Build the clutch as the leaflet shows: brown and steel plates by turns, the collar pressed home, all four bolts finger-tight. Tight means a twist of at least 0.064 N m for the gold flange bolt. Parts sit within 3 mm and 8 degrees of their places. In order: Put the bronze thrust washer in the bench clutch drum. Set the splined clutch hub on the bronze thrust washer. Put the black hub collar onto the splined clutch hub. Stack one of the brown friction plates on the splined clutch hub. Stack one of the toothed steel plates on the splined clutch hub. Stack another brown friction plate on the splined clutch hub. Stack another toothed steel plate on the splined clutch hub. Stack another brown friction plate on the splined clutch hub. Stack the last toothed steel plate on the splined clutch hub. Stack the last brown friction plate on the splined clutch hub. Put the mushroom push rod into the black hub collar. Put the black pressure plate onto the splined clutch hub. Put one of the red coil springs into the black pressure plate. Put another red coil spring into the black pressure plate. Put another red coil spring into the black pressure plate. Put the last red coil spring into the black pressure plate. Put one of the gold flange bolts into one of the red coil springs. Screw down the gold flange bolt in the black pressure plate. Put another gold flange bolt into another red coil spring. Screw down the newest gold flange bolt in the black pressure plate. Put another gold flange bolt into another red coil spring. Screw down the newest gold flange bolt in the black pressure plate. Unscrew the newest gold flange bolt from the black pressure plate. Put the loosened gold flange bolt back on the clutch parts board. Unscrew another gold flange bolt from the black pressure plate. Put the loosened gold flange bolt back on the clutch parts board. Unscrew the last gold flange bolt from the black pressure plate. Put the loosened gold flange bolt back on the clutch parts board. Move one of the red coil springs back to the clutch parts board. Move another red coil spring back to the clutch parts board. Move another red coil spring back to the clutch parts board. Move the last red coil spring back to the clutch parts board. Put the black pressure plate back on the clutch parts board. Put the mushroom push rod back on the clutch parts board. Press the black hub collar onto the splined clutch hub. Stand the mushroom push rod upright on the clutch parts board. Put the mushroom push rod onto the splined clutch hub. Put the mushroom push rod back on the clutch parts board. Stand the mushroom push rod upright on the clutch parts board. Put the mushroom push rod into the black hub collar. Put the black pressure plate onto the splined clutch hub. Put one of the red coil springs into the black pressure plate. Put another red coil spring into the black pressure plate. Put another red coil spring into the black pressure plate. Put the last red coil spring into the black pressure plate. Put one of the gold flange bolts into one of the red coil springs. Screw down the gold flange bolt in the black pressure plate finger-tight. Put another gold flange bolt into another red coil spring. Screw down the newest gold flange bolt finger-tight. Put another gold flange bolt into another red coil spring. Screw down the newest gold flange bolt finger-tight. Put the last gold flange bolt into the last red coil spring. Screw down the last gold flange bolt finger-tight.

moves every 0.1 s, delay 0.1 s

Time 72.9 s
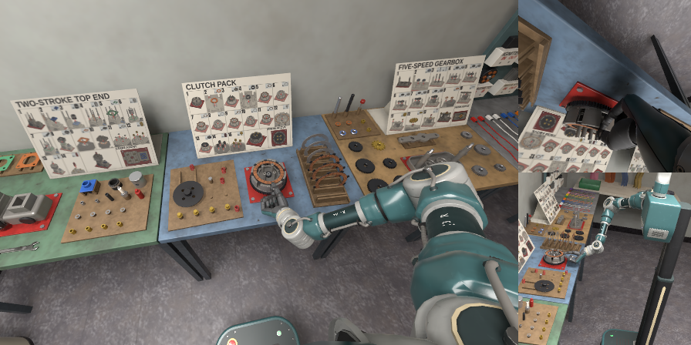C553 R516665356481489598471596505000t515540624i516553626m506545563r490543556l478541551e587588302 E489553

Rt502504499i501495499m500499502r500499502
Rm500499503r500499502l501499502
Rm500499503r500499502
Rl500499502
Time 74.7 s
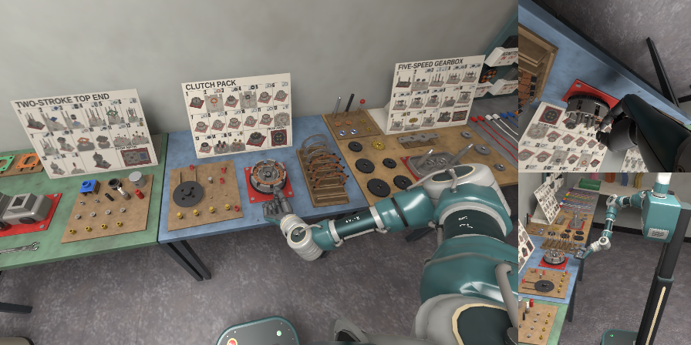C553 R518656346481490598471596504000t515535625i516556625m506544573r490542562l478539558e593585298 E489553

R497491501490502498500t500495499i499507500e499484508
R495485504481505495500t500489499i499512500r500499501
R492487506476506494500t500490500r500499501
R490493506475506494500
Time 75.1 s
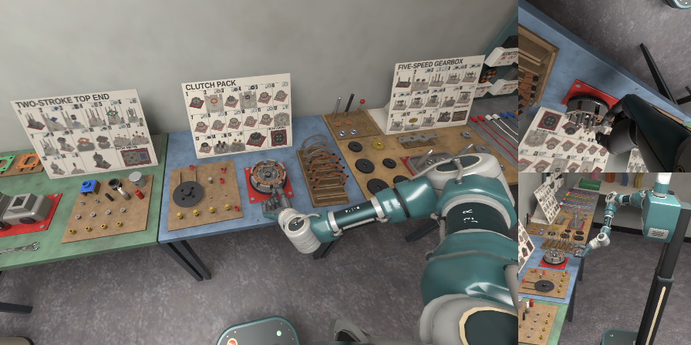C553 R517653347484504599474596492008t515531624i515563625m506544574r490541565l479538559e593579302 E489553

R490497507474506494500r500499501
R491499508474506494500
R491500509474506494500
R491501509474506494500
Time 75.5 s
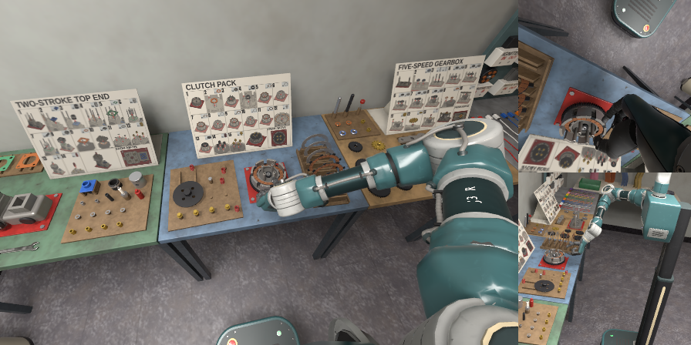C553 R514653350495545589480587455017t515524625i515569625m506544574r490540566l479538559e584565312 E489553

R490501509474506494500
R490503509474506494500
R491507509475506494500
R492511507477505495500
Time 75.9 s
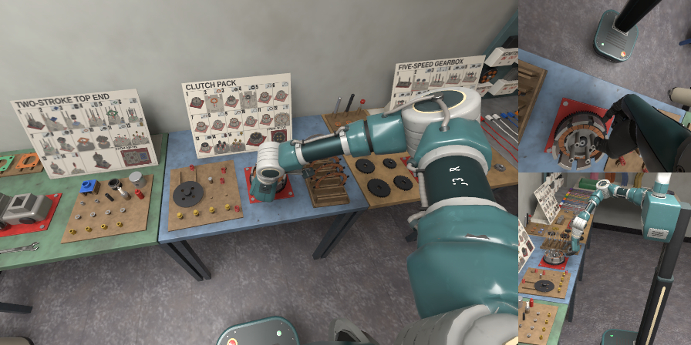C553 R511655353506572569481569430017t515524625i515569625m506544574r490540566l479538559e574560318 E489553

R495508502486503497500e479509506
R498503499495501499500e490502503
hold
hold
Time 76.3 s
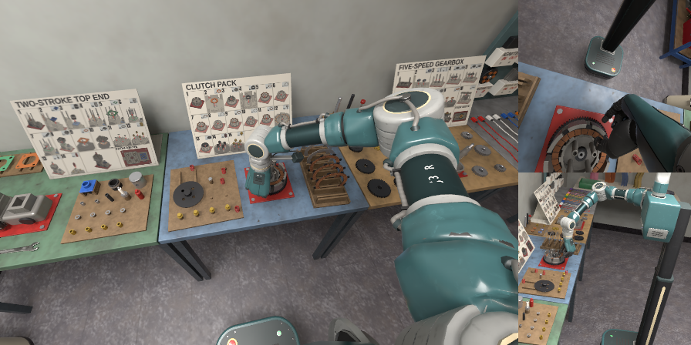C553 R509659355512585552480553418017t515524625i515569625m506544574r490540566l479538559e566562320 E489553

R499505498
R498511499
R497512498
R497509498
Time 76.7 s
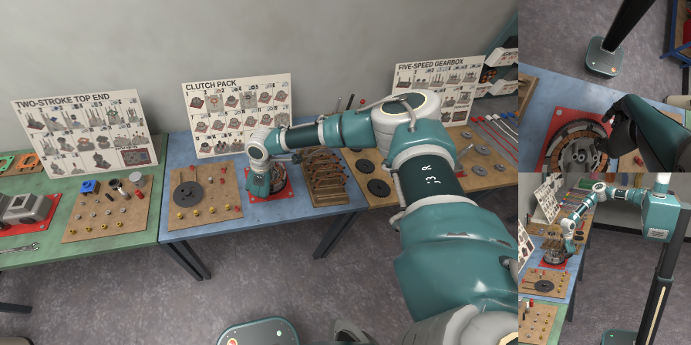C553 R509662355512585552480553418017t515524625i515569625m506544574r490540566l479538559e565564320 E489553

R499505498
hold
hold
R499499499
